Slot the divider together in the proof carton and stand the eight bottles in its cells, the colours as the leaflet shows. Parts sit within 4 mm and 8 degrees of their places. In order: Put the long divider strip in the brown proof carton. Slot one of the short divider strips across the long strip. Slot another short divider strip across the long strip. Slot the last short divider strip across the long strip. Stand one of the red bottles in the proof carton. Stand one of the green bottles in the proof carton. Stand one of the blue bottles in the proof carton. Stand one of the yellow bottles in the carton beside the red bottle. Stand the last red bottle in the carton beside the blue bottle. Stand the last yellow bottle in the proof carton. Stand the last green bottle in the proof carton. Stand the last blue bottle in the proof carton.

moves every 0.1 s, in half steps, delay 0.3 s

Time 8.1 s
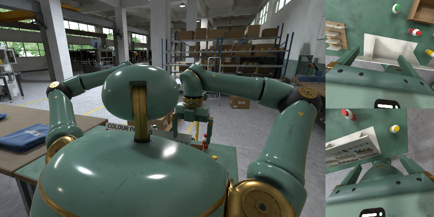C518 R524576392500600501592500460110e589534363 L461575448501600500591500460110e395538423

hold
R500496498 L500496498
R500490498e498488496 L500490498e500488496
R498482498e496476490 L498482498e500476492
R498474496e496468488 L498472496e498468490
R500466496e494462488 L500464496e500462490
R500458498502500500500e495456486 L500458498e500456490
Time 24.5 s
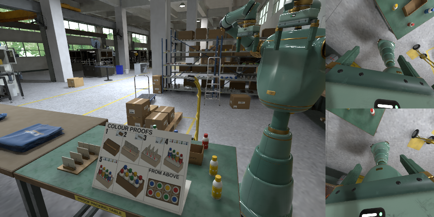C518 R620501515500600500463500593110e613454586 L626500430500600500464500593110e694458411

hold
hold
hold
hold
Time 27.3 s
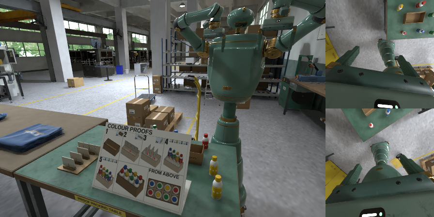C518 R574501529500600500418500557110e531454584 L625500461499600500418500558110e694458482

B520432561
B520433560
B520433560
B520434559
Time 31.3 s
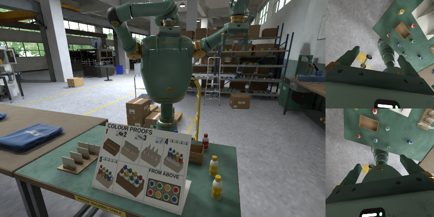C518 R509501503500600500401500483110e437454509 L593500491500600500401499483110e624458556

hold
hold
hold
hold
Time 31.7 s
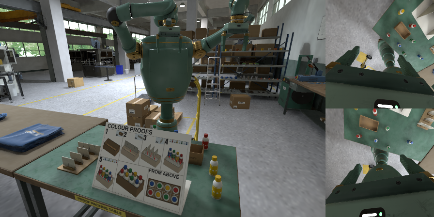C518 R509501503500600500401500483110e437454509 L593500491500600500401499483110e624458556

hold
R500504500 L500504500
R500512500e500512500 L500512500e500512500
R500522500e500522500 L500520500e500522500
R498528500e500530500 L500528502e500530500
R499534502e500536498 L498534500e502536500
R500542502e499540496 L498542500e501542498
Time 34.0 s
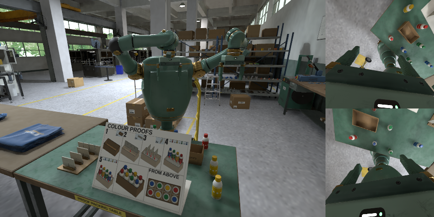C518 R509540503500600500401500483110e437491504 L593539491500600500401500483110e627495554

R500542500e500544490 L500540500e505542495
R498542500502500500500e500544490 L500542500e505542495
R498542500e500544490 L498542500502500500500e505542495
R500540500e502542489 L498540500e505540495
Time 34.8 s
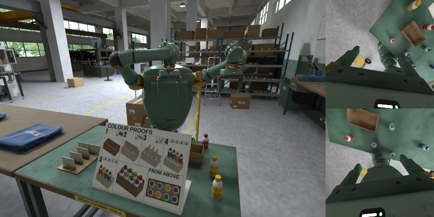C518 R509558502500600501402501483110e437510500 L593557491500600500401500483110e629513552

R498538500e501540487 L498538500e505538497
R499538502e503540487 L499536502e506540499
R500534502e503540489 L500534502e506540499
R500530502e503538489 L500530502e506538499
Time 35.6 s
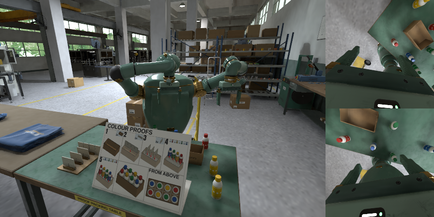C518 R509575503500600500401500483110e437527495 L593573491500600500401500483110e631530551

L499502502500500500500
hold
R500500500
L500500500
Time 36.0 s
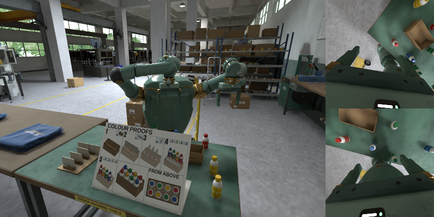C518 R509576503500600500401500483110e438530494 L593574491500600500401500483110e632533551

R494502501500502500497
R484504500500508500500
R470508497500514500494
R456512496500520500500
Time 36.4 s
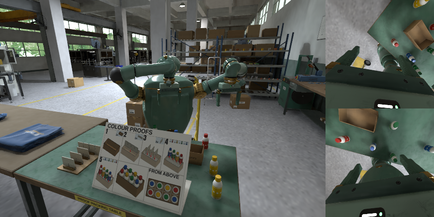C518 R509576503500600500401500483108e438530494 L593575491500600500401500483110e632533551

R443514495500526500492
R435514493500532500500
R431514494500534500492
R427516497500534502500
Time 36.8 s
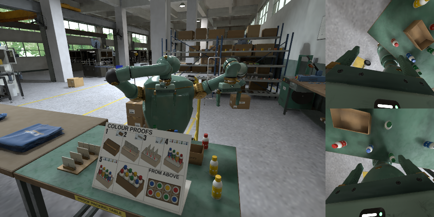C518 R501578502500600500400500495093e431532495 L593575491500600500401500483110e632533551

R427516497500534502492
R427516497500536502500
R427516497500536500491
R429516496500534500500
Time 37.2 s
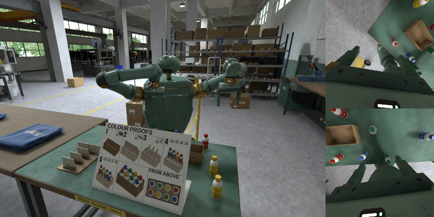C518 R486582501500600500402500521077e416536498 L593575491500600500401500483110e632533551

R429516496500534502492
R429514496500534502500
R429512496500534502492
R427514497500534502500
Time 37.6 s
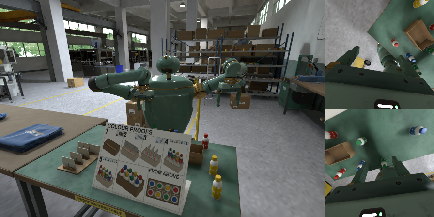C518 R470585500501600500412501547060e400543506 L593575491500600500401500483110e632533551

R430516498499534502492
R432514498499534502500
R431514496500534502492
R428516493500534502500
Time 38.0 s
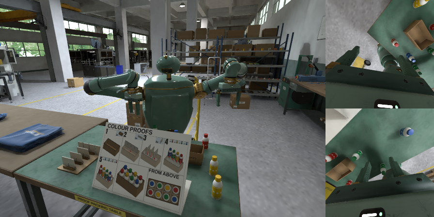C518 R454589499500600500427500568044e388551517 L593575491500600500401500483110e632533551

R428514493500534502492
R432514492499534502500
R432514492499534502500
R433516494500534502500
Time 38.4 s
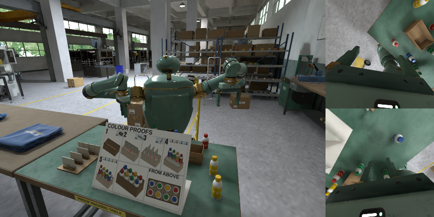C518 R439593498500600500447500585028e379560529 L593575491500600500401500483110e632533551

R434520489500534502500
R434520481500534502500
R435520477499534502497
R436524472499534502500
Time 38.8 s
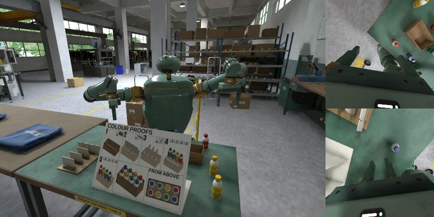C518 R424596496500600500471500596028e375569540 L593575491500600500401500483110e632533551

R437526470498534500500
R439526467498534500500e502516510
R438528465500534502500e502516501
R440528465500534502500e501506496
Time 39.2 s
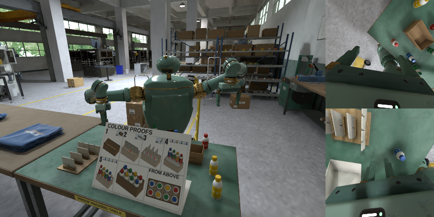C518 R410602491500600500497500600025e373574546 L593575491500600500401500483110e632533551

R445534468499532502500
R452542470499528502500
R461548474499520502500
R473550482
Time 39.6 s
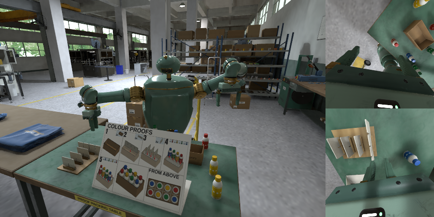C518 R397608483500600501523499597025e373577547 L593575491500600500401500483110e632533551

R483544490498502500500
R491532496
R498520499
R500508500
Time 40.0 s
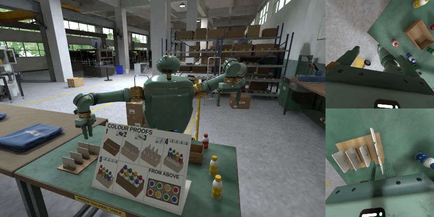C518 R389619479500600501534499594025e373577548 L593575491500600500401500483110e632533551

hold
hold
hold
hold
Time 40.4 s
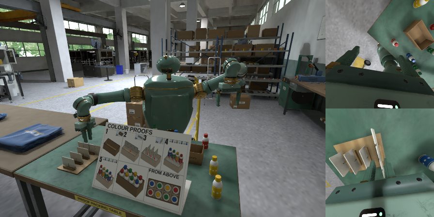C518 R389623478500600500535500594025e373578548 L593575491500600500401500483110e632533551

R500504500
R500510500
R498520500
R498528500
R498530500
R500528502498498500500
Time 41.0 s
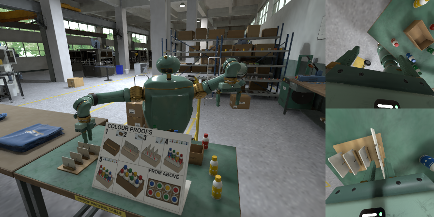C518 R389625478500600500535500594025e373578549 L593575491500600500401500483110e632533551

R500522502
R500514502
R500506500
hold
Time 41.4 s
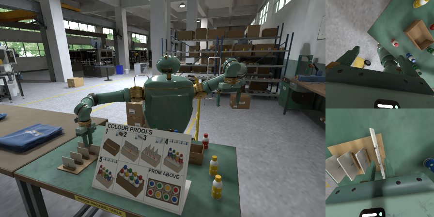C518 R388631478499600500534500594025e373579549 L593575491500600500401500483110e632533551

hold
R499500502500500500497
hold
R500498502500500500497
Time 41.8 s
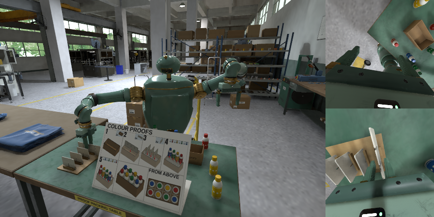C518 R388633478499600500534501594025e373579549 L593575491500600500401500483110e632533551

hold
R500500500500500500497
R500500500
R500498500500500500497
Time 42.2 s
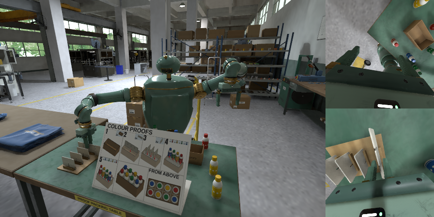C518 R388633478499600500534501594019e373579550 L593575491500600500401500483110e632533551

hold
R500500502500500500497
hold
R500500500500500500497
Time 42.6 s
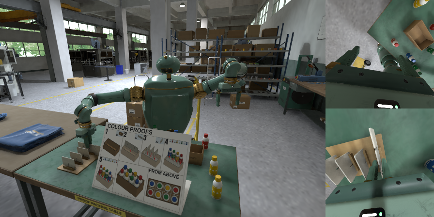C518 R388632478499600500534501594013e373579549 L593575491500600500401500483110e632533551

hold
R500498500500500500497
hold
hold
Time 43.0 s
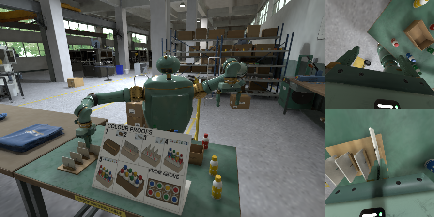C518 R388633478499600500534500594004e373579549 L593575491500600500401500483110e632533551

R500488502
R500472500
R502454500500500500506
R506436501
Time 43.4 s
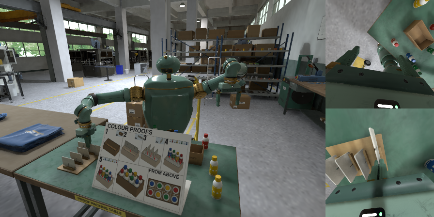C518 R388632478499600500534500594002e373579549 L593575491500600500401500483110e632533551

R515420503
R524414505
R542424513
R559438521
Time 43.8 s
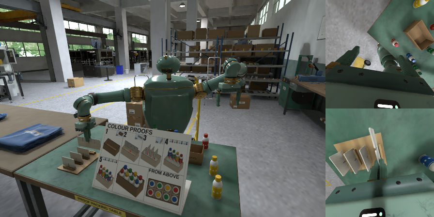C518 R389621478499600499534501594002e373578549 L593575491500600500401500483110e632533551

R572456526
R584472531
R586480533
R586484533501500498506
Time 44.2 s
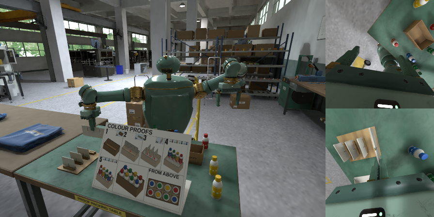C518 R400605481499600499534501594002e374574546 L593575491500600500401500483110e632533551

R585488529
R584490525
R586490516
R591490511e522456447
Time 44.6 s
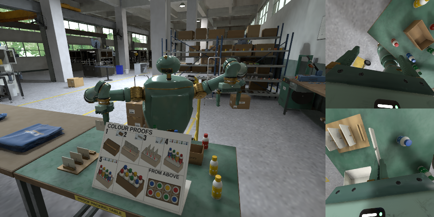C518 R418601488499600499534501594002e374571542 L593575491500600500401500483110e632533551

R593492509e529448442
R593492509
R593494500
R593494492
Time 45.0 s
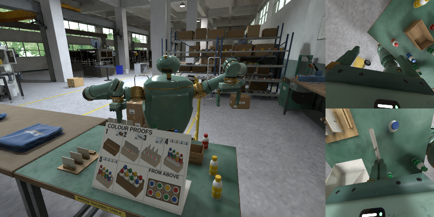C518 R437599491499600500534501594002e378564532 L593575491500600500401500483110e632533551

R589498487
R586502481
R587502477
R587502475
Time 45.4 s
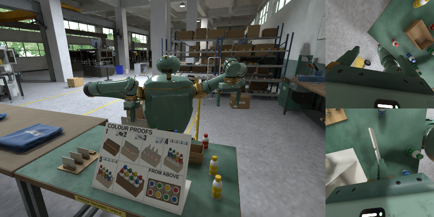C518 R457598491499600500534501594002e388554516 L593575491500600500401500483110e632533551

R588504473e577480444
R588506473
R588506471
R587504469
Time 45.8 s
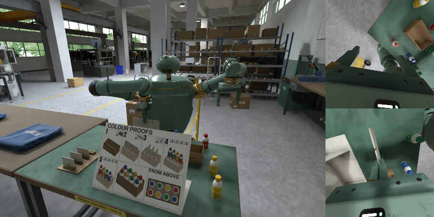C518 R476598486499600500534500594002e403549501 L593575491500600500401500483110e632533551

R589504466
R587504467
R585506467
R583506470
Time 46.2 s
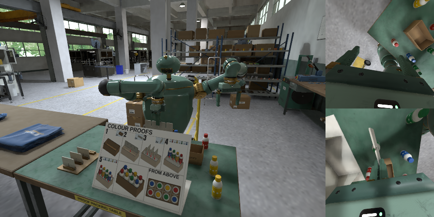C518 R495599479499600500534500594002e421546491 L593575491500600500401500483110e632533551

R585504469
R586502471
R584512472
R578526473
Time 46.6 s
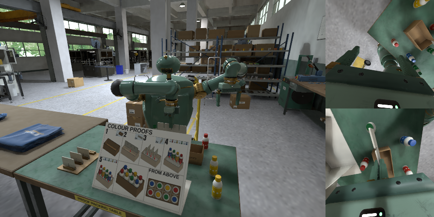C518 R513600472499600501534500594002e439546486 L593575491500600500401500483110e632533551

R557544480
R534554488
R514548497
R502534501
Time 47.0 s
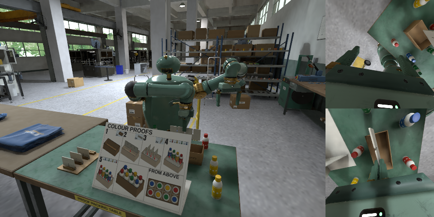C518 R530604467499600501534500594002e458548485 L593575491500600500401500483110e632533551

R500516502
R500506500
hold
hold
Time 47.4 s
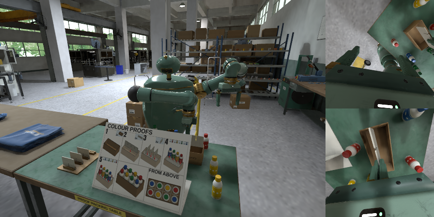C518 R533613466500600500534500594002e463554483 L593575491500600500401500483110e632533551

hold
hold
R499498502
R499496502
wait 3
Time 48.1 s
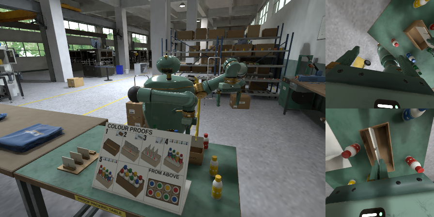C518 R533614466500600500534500594002e463554483 L593575491500600500401500483110e632533551

R499502502
R497506503500500502500
R495508503
R497508505
R499510504
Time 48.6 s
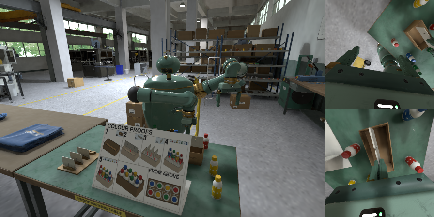C518 R533614466500600500534500594002e462554483 L593575491500600500401500483110e632533551

R499512502
R500512502
R500510502
R500508502
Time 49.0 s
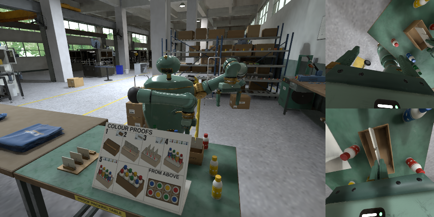C518 R533616467499600500534500594002e462555483 L593575491500600500401500483110e632533551

R500510500
R498510500
R499508502
R500508502
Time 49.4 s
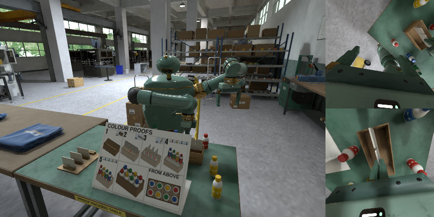C518 R533619467499600500534500594002e462557483 L593575491500600500401500483110e632533551

R500510502
R500510502
R498510500
R498508500
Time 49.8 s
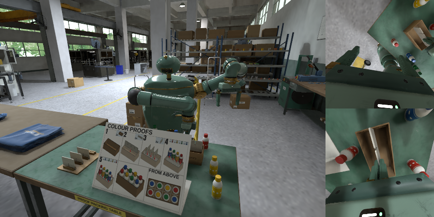C518 R533621467499600500534500594002e462558482 L593575491500600500401500483110e632533551

R499508502
R500508502
R500510500
R500512500
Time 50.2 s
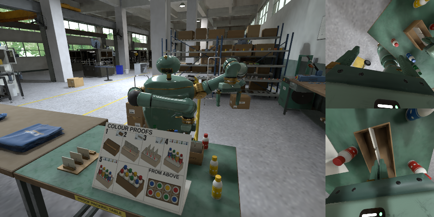C518 R533623467499600500534500594002e462560482 L593575491500600500401500483110e632533551

R500512500
R500510500
R499508502
R499510502
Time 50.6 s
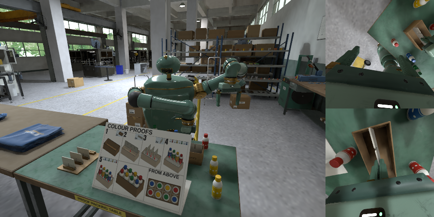C518 R533626467499600500534500594002e462561482 L593575491500600500401500483110e632533551

R500510500
R500510500
R498510500
R498510500
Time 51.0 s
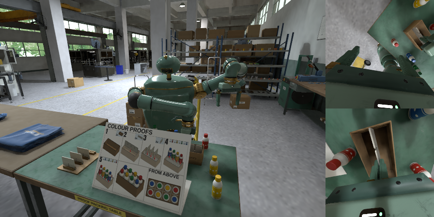C518 R533628467499600500534500594002e462563482 L593575491500600500401500483110e632533551

R498510500
R500510500
R500510500
R500506500
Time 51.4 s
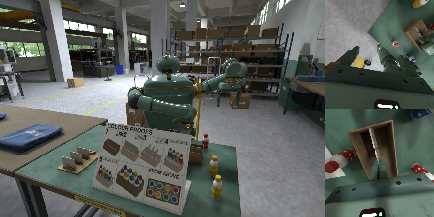C518 R532631467499600500534500594002e462564482 L593575491500600500401500483110e632533551

hold
hold
hold
R500500502
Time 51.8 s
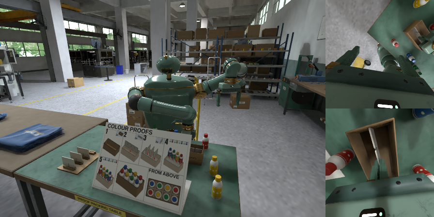C518 R532633467499600500534500594002e463565482 L593575491500600500401500483110e632533551

R500502502
R500504500
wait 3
R500502502
hold
